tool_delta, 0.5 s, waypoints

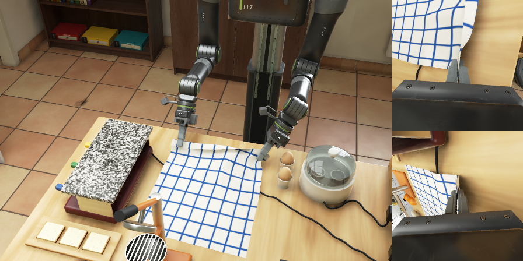R -68 1079 1170, -16 75 -64, 21 66 73, 3. L 214 1080 1099, -53 80 -29, 15 43 89, 2. Camera 2025, -1 66 75, 100 1 0

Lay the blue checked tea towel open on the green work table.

R503515501498501499499 L495513502502502499499
